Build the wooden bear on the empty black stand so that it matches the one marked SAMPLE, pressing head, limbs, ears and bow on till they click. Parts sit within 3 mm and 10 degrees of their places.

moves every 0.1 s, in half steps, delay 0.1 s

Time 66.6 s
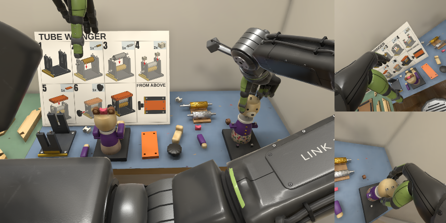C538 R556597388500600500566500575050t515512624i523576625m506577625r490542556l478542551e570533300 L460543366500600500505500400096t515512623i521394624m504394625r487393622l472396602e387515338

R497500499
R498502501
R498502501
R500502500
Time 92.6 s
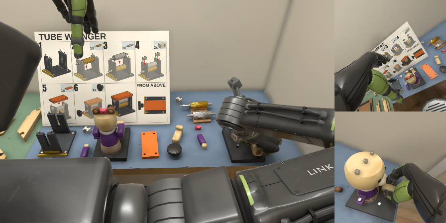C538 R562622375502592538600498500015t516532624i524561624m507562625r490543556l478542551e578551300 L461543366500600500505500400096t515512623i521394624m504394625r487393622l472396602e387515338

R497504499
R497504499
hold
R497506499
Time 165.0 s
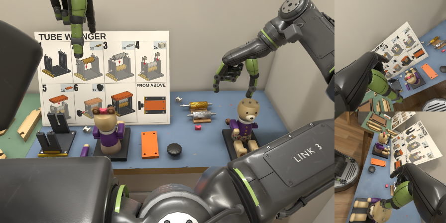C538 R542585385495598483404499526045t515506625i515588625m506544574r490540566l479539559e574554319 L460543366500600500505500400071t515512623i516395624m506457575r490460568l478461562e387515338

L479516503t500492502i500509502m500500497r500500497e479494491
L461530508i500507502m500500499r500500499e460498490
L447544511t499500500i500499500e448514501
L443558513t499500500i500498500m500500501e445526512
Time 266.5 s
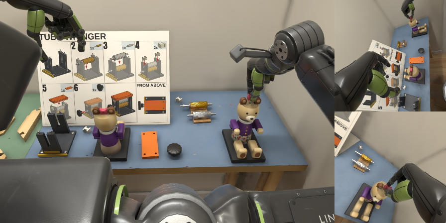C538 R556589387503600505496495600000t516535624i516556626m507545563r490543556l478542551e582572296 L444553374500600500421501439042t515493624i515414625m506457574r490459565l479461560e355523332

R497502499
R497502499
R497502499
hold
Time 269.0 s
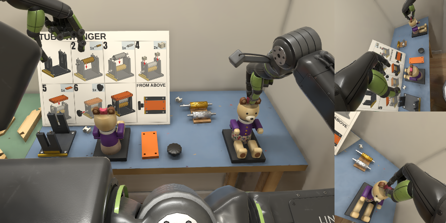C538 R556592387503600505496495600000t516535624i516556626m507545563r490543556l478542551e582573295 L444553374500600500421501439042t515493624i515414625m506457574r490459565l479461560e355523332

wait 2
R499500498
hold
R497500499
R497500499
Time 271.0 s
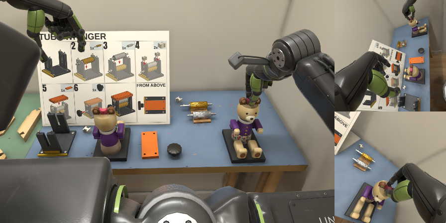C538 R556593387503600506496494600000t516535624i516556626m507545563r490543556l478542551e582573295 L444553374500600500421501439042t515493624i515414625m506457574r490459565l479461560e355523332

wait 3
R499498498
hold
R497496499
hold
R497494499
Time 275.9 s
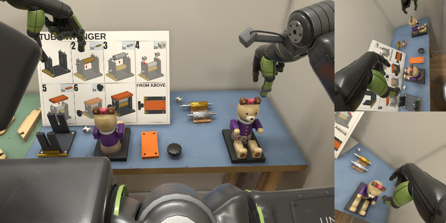C538 R558579383503600506496494600031t515515624i515579625m506543574r490540566l479539560e582571297 L444553374500600500421501439042t515493624i515414625m506457574r490459565l479461560e355523332

R506490483t500492500i500507500
R506490483503502501500t500495500i500504500
R506490483t500493500i500507500
R505492481503504501500i500504500
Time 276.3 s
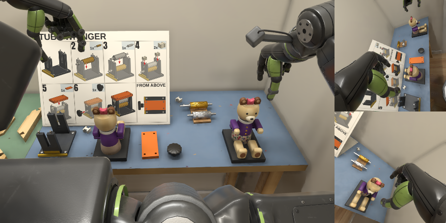C538 R560577379503600507497493600042t515508624i515586625m506543574r490540566l479539560e582573294 L444553374500600500421501439042t515493624i515414625m506457574r490459565l479461560e355523332

R505494481503504501500t500493500i500507500
R507494480503502501500
R507494480503502501500t500494500i500506500
R507494480503502501500t500495500i500505500
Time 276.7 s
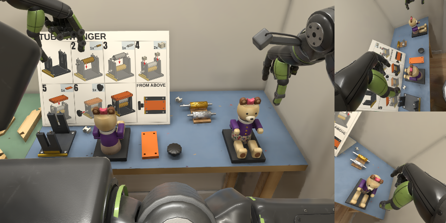C538 R562576375502600509499491600053t515501624i515593625m506543574r490540566l479539560e582576291 L444553374500600500421501439042t515493624i515414625m506457574r490459565l479461560e355523332

R509494479503502501500t500494500i500506500
R509494479503504501500t500495500
R511494478504504503500t500495500i500505500
R511496478t501495499i501504499e498520488
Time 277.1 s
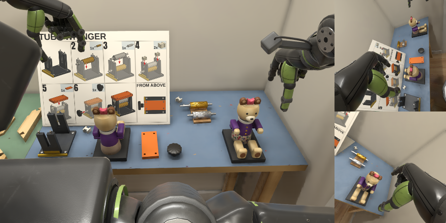C538 R564575371501599512502488599063t514494624i515600625m506543574r490540566l479539560e582579288 L444553374500600500421501439042t515493624i515414625m506457574r490459565l479461560e355523332

R509496479503502501500t501496499i501504499e498524492
R508496482t500497499i500503499e498518492
R506498485503502501500
R503498489
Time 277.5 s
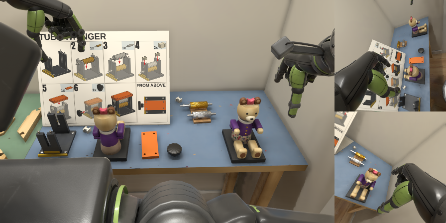C538 R567575367501599514504486599070t515489623i515604624m506543574r490540566l479539560e582583286 L444553373500600500421501439042t515493624i515414625m506457574r490459565l479461560e355523332

R502498495t500499500i500501500
hold
hold
hold
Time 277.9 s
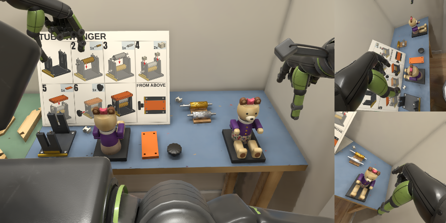C538 R567575366500599514504486599072t515487623i515605624m506543574r490540566l479539560e581584285 L444553373500600500421501439042t515493624i515414625m506457574r490459565l479461560e355522332

hold
hold
hold
hold
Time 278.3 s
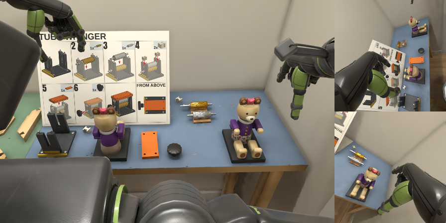C538 R567575366500599514504486599072t515488623i515605624m506543574r490540566l479539560e581584285 L444553374500600500421501439042t515493624i515414625m506457574r490459565l479461560e355522332

hold
hold
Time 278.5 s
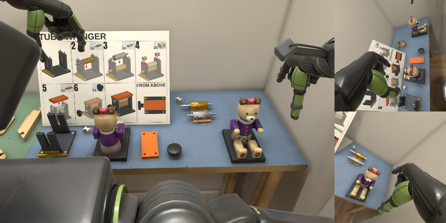C538 R567575366500599514504486599072t515488623i515605624m506543574r490540566l479539560e581584285 L444553374500600500421501439042t515493624i515414625m506457574r490459565l479461560e355522332

hold
hold
hold
hold
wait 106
done
